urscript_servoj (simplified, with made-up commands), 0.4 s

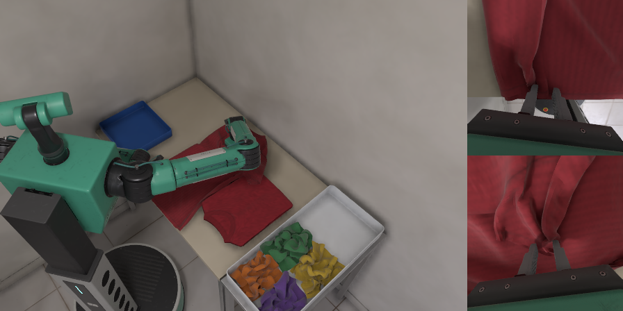R joints 77 55 -108 76 -91 61 -30, 616 -469 29, 0 0 -100, 79 -62 0, 28. L joints 43 5 -87 105 44 -99 47, 331 -108 25, 0 0 -100, -74 -67 0, 27. Torso joints 741. Base. Camera -559 -712 1543, 60 13 -79, 21 -98 0
right: servoj([1.3493, 0.9681, -1.8840, 1.3275, -1.5819, 1.0593, -0.5231])
right: rq_move(190)
left: servoj([0.7501, 0.0802, -1.5156, 1.8266, 0.7627, -1.7320, 0.8139])
left: rq_move(193)
set_torso([0.741])
set_base([0.000, 0.000, 0.0000])

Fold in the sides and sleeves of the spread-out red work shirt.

right: servoj([1.3473, 0.9668, -1.8842, 1.3269, -1.5835, 1.0568, -0.5239])
left: servoj([0.7479, 0.0818, -1.5179, 1.8217, 0.7595, -1.7249, 0.8106])
